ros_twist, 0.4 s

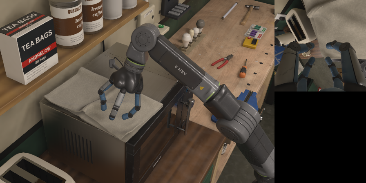R 543 -188 361, 39 14 -91, -85 44 -30, 51, tips 0 -33 147, 33 0 146, 0 33 146, -34 0 147. Camera 702 626 1093, -21 -76 -62, -97 25 3

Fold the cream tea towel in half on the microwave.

twist: {linear: {x: -0.094, y: 0.061, z: -0.065}, angular: {x: 0.00, y: 0.00, z: 0.52}}
gripper: {position: 0.051}
thumb: {thumb_x: 0.000, thumb_y: 0.000, thumb_z: 0.000}
index: {index_x: 0.000, index_y: 0.000, index_z: 0.000}
middle: {middle_x: 0.000, middle_y: 0.000, middle_z: 0.000}
ring: {ring_x: 0.000, ring_y: 0.000, ring_z: 0.000}
